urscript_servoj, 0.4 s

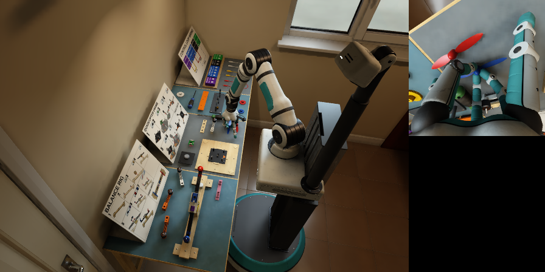R joints 54 52 107 0 21 -65, 347 -391 18, 0 0 -100, 98 20 0, 10, tips 0 -12 146, 99 -32 141, 8 11 146, -8 11 146, -90 -29 145. Torso joints 780. Base. Camera 279 887 1378, 12 -64 -76, -98 -19 1
servoj([0.9377, 0.9077, 1.8649, -0.0046, 0.3689, -1.1348])
rq_move(239)
set_thumb([0.000, -0.012, 0.146])
set_index([0.099, -0.032, 0.141])
set_middle([0.008, 0.011, 0.146])
set_ring([-0.008, 0.011, 0.146])
set_little([-0.090, -0.029, 0.145])
set_torso([0.780])
set_base([0.000, 0.000, 0.0000])

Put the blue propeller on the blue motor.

servoj([0.9338, 0.8459, 1.8942, -0.0042, 0.4010, -1.1312])
rq_move(255)
set_thumb([0.000, 0.002, 0.138])
set_index([0.101, -0.033, 0.140])
set_middle([0.000, 0.000, 0.139])
set_ring([0.000, 0.000, 0.139])
